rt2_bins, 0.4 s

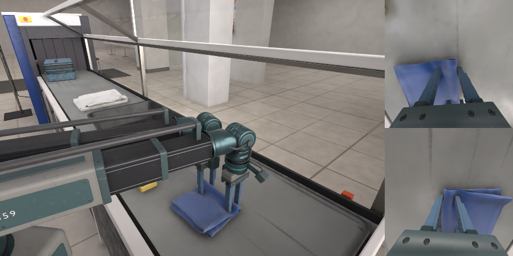R 388 -662 21, -1 1 -100, -73 69 1, 29. L 459 -575 21, -1 1 -100, 73 -69 -1, 42. Camera -138 -611 529, 90 13 -42, 13 -99 -1

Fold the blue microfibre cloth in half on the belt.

0 128 128 128 127 128 128 194 128 128 128 128 127 128 155
